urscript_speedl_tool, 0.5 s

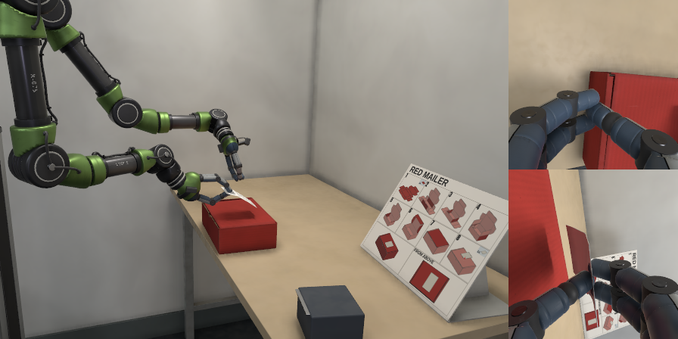R -79 385 1294, 94 18 29, 17 -98 5, 0, tips 0 -8 144, 12 4 146, -12 4 146. L -47 400 1530, 32 92 -22, 29 -31 -91, 0, tips 0 2 144, 12 -3 146, -12 -4 146. Base. Camera 553, 0 24 97, 100 -2 0

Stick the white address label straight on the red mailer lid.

speedl(in_tool([0.010, -0.002, 0.001, 0.00, 0.00, -0.01]), a=5) # right
rq_move(255) # right
set_thumb([0.000, 0.000, 0.000]) # right
set_index([0.000, 0.000, 0.000]) # right
set_middle([0.000, 0.000, 0.000]) # right
speedl(in_tool([0.000, 0.000, 0.000, 0.00, 0.00, 0.00]), a=5) # left
rq_move(255) # left
set_thumb([0.000, 0.000, 0.000]) # left
set_index([0.000, 0.000, 0.000]) # left
set_middle([0.000, 0.000, 0.000]) # left
set_base([0.000, 0.000, 0.000])
